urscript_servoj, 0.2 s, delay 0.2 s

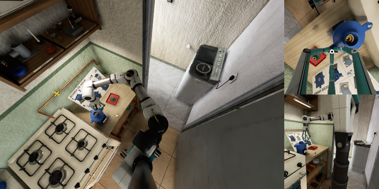R joints 86 32 -99 81 -92 78 -165, 569 -97 970, 0 0 -100, 83 56 0, 11, tips 0 -10 198, 11 6 199, -11 7 199. Torso joints 477. Base. Camera 18 -57 1982, 28 -36 -89, -78 -62 0
servoj([1.5042, 0.5576, -1.7336, 1.4109, -1.6068, 1.3629, -2.8729])
rq_move(239)
set_thumb([0.000, -0.010, 0.198])
set_index([0.011, 0.006, 0.199])
set_middle([-0.011, 0.007, 0.199])
set_torso([0.477])
set_base([0.000, 0.000, 0.0000])

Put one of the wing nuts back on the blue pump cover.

servoj([1.4991, 0.5545, -1.7352, 1.4071, -1.6100, 1.3581, -2.8727])
rq_move(255)
set_thumb([0.000, -0.002, 0.196])
set_index([-0.006, 0.000, 0.193])
set_middle([0.006, -0.001, 0.192])
